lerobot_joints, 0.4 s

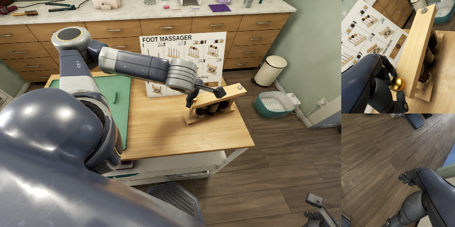R joints 35 -10 0 136 0 -100 0, 276 -329 888, -17 12 -98, 80 -56 -21, 96, tips 15 -12 123, 21 106 124, 4 106 125, -13 107 122, -28 104 102. L joints 51 93 -90 123 56 -82 82, 443 163 1015, 0 0 -100, -99 -12 0, 20, tips 16 -23 107, 17 -72 107, 7 -44 74, -10 -41 66, -22 -39 60. Torso joints 596. Base. Head 33 56. Camera 92 40 1446, 47 31 -83, 55 -83 0
{"right_j1.pos": 34.8, "right_j2.pos": -10.4, "right_j3.pos": 0.4, "right_j4.pos": 135.6, "right_j5.pos": 0.1, "right_j6.pos": -100.2, "right_j7.pos": 0.1, "right_grip.pos": 100, "right_thumb_x.pos": 14.9, "right_thumb_y.pos": -12.0, "right_thumb_z.pos": 123.1, "right_index_x.pos": 21.1, "right_index_y.pos": 105.6, "right_index_z.pos": 124.2, "right_middle_x.pos": 4.0, "right_middle_y.pos": 106.3, "right_middle_z.pos": 125.3, "right_ring_x.pos": -12.5, "right_ring_y.pos": 106.7, "right_ring_z.pos": 121.6, "right_little_x.pos": -28.1, "right_little_y.pos": 104.4, "right_little_z.pos": 102.2, "left_j1.pos": 51.3, "left_j2.pos": 92.9, "left_j3.pos": -90.0, "left_j4.pos": 123.3, "left_j5.pos": 55.5, "left_j6.pos": -81.7, "left_j7.pos": 82.0, "left_grip.pos": 21, "left_thumb_x.pos": 16.4, "left_thumb_y.pos": -22.8, "left_thumb_z.pos": 106.7, "left_index_x.pos": 16.7, "left_index_y.pos": -71.7, "left_index_z.pos": 107.4, "left_middle_x.pos": 6.6, "left_middle_y.pos": -43.6, "left_middle_z.pos": 73.7, "left_ring_x.pos": -10.2, "left_ring_y.pos": -40.5, "left_ring_z.pos": 66.0, "left_little_x.pos": -21.6, "left_little_y.pos": -38.9, "left_little_z.pos": 59.6, "t1.pos": 596.3, "forward.pos": 0.0, "left.pos": 0.0, "turn_left.pos": 0.0, "pan.pos": 33.5, "tilt.pos": 55.5}

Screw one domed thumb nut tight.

{"right_j1.pos": 34.8, "right_j2.pos": -10.3, "right_j3.pos": 0.4, "right_j4.pos": 135.7, "right_j5.pos": 0.1, "right_j6.pos": -100.3, "right_j7.pos": 0.1, "right_grip.pos": 100, "right_thumb_x.pos": 14.9, "right_thumb_y.pos": -12.0, "right_thumb_z.pos": 123.1, "right_index_x.pos": 21.1, "right_index_y.pos": 105.6, "right_index_z.pos": 124.3, "right_middle_x.pos": 3.9, "right_middle_y.pos": 106.3, "right_middle_z.pos": 125.3, "right_ring_x.pos": -12.6, "right_ring_y.pos": 106.7, "right_ring_z.pos": 121.6, "right_little_x.pos": -28.2, "right_little_y.pos": 104.3, "right_little_z.pos": 102.2, "left_j1.pos": 51.1, "left_j2.pos": 93.1, "left_j3.pos": -90.0, "left_j4.pos": 123.1, "left_j5.pos": 55.9, "left_j6.pos": -82.0, "left_j7.pos": 81.8, "left_grip.pos": 11, "left_thumb_x.pos": 17.4, "left_thumb_y.pos": -27.8, "left_thumb_z.pos": 106.7, "left_index_x.pos": 17.8, "left_index_y.pos": -63.0, "left_index_z.pos": 108.1, "left_middle_x.pos": 6.6, "left_middle_y.pos": -43.7, "left_middle_z.pos": 73.8, "left_ring_x.pos": -10.3, "left_ring_y.pos": -40.6, "left_ring_z.pos": 65.5, "left_little_x.pos": -21.0, "left_little_y.pos": -39.0, "left_little_z.pos": 58.8, "t1.pos": 596.2, "forward.pos": 0.1, "left.pos": 0.0, "turn_left.pos": 0.0, "pan.pos": 33.4, "tilt.pos": 55.5}
